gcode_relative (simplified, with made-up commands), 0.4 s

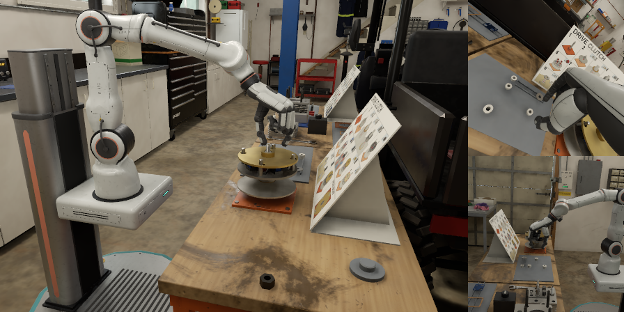R 586 115 99, 3 -1 -100, 100 0 3, 30, tips 21 27 177, 22 95 178, 9 61 105, -14 57 93, -30 56 85. Base. Camera 718 -954 419, -23 91 -33, 97 25 1

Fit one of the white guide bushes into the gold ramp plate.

G91 G1 X-0.6 Y8.6 Z-42.4 A0.0 B0.0 C0.0 S18.5
M100 (thumb) 0.6 6.5 -1.4
M100 (index) 0.9 -7.4 -1.7
M100 (middle) 0.1 -0.1 -1.6
M100 (ring) -0.7 0.3 -1.3
M100 (little) 0.0 0.0 -1.0
